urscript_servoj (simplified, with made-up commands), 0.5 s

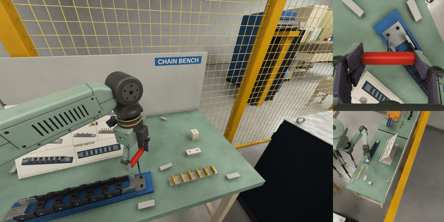R joints -68 114 59 127 53 98 -116, 534 -29 152, 0 0 -100, -74 67 0, 79. Torso joints 609. Base. Head -20 31. Camera 241 -31 501, 80 -29 -52, -34 -94 0
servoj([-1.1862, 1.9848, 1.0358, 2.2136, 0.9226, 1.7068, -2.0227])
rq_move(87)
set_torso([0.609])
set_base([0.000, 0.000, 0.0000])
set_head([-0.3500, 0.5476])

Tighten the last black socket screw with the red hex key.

servoj([-1.2150, 2.0215, 1.0651, 2.2301, 0.9155, 1.6502, -2.5233])
rq_move(107)
